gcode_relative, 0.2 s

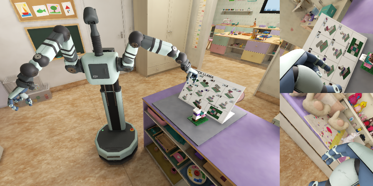R 522 -302 333, 0 0 -100, 50 -87 0, 47, tips 13 9 104, 20 69 105, 5 69 105, -8 34 55. L 260 667 306, 0 0 -100, 22 -98 0, 20, tips 12 -16 104, 13 -62 105, 6 -37 62, -8 -34 55. Base. Camera 1064 322 752, -84 -1 -55, 0 100 -3

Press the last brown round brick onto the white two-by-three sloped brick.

T1 G91 G1 X0.0 Y0.0 Z0.0 A0.0 B0.0 C0.0 S47.4
T2 G91 G1 X-3.0 Y-2.6 Z4.9
